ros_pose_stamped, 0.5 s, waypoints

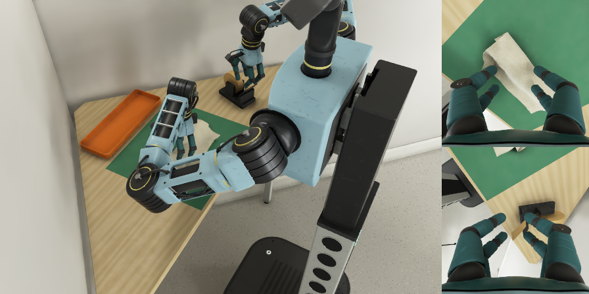R 340 -242 996, 7 -1 -100, 90 -42 7, 28, tips 19 -22 130, 19 22 131, -19 22 131, -19 -22 131. L 408 59 908, 7 4 -100, 82 -57 3, 57, tips 19 37 131, 19 -37 131, -19 -36 131, -19 37 131. Base. Camera -164 804 1884, 34 -60 -72, -87 -50 0
right_pose: {position: {x: 0.3399, y: -0.2420, z: 0.9961}, orientation: {x: 0.842, y: 0.537, z: 0.028, w: 0.023}}
right_gripper: {position: 0.0277}
right_thumb: {thumb_x: 0.0186, thumb_y: -0.0223, thumb_z: 0.1303}
right_index: {index_x: 0.0186, index_y: 0.0216, index_z: 0.1307}
right_middle: {middle_x: -0.0186, middle_y: 0.0221, middle_z: 0.1305}
right_ring: {ring_x: -0.0186, ring_y: -0.0220, ring_z: 0.1305}
left_pose: {position: {x: 0.4076, y: 0.0585, z: 0.9084}, orientation: {x: -0.886, y: -0.462, z: -0.043, w: 0.003}}
left_gripper: {position: 0.0570}
left_thumb: {thumb_x: 0.0186, thumb_y: 0.0366, thumb_z: 0.1313}
left_index: {index_x: 0.0186, index_y: -0.0366, index_z: 0.1315}
left_middle: {middle_x: -0.0186, middle_y: -0.0365, middle_z: 0.1312}
left_ring: {ring_x: -0.0186, ring_y: 0.0366, ring_z: 0.1312}
base: {forward: 0.0000, left: 0.0000, turn_left: 0.000}

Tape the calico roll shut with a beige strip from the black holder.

right_pose: {position: {x: 0.3312, y: -0.2632, z: 0.9941}, orientation: {x: 0.808, y: 0.588, z: 0.027, w: 0.032}}
right_gripper: {position: 0.0301}
right_thumb: {thumb_x: 0.0186, thumb_y: -0.0233, thumb_z: 0.1313}
right_index: {index_x: 0.0186, index_y: 0.0232, index_z: 0.1311}
right_middle: {middle_x: -0.0186, middle_y: 0.0238, middle_z: 0.1309}
right_ring: {ring_x: -0.0186, ring_y: -0.0237, ring_z: 0.1309}
left_pose: {position: {x: 0.4203, y: 0.0404, z: 0.9064}, orientation: {x: -0.706, y: -0.708, z: -0.010, w: -0.001}}
left_gripper: {position: 0.0697}
left_thumb: {thumb_x: 0.0186, thumb_y: 0.0427, thumb_z: 0.1313}
left_index: {index_x: 0.0186, index_y: -0.0432, index_z: 0.1315}
left_middle: {middle_x: -0.0186, middle_y: -0.0432, middle_z: 0.1312}
left_ring: {ring_x: -0.0186, ring_y: 0.0425, ring_z: 0.1312}
base: {forward: 0.0008, left: 0.0002, turn_left: 0.000}
